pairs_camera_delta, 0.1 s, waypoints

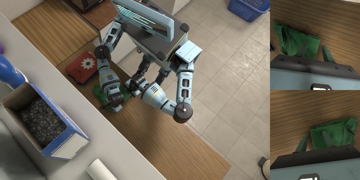R -159 114 1229, -27 30 91, -64 -77 7, 50. L -44 21 1269, -30 34 89, 64 77 -8, 50. Base. Camera 2134, 2 -39 -92

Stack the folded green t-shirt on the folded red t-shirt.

R: position x=-1 y=+4 z=+10 rotation rx=+0.1 ry=-0.2 rz=-0.1 | L: position x=-1 y=+4 z=+10 rotation rx=+0.0 ry=+0.7 rz=-0.3 | base forward=+1 left=+0 turn_left=+0.0
